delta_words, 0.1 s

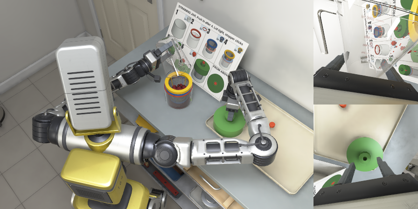R 232 1116 753, 0 100 0, -27 0 -96, 64. L -13 987 1000, 80 -10 59, -14 93 34, 100. Base. Camera 1229, -6 81 58, 100 7 0

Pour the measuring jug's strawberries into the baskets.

R right 0 tipaway 0 L left 1 away 1 tipnear 1 close 15 B500500500
